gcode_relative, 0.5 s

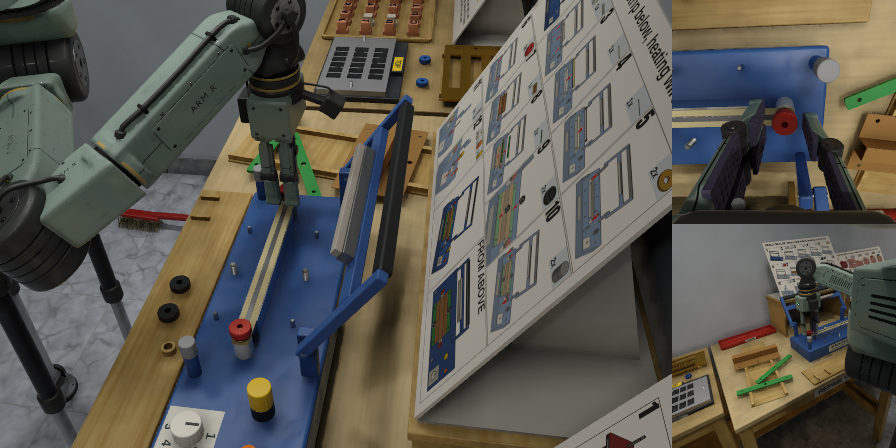R 601 -102 117, 1 -1 -100, 5 100 -1, 36. Base. Camera 793 -822 660, -13 76 -64, 99 14 -4

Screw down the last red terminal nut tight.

G91 G1 X0.1 Y0.8 Z0.0 A0.2 B0.1 C0.7 S35.6
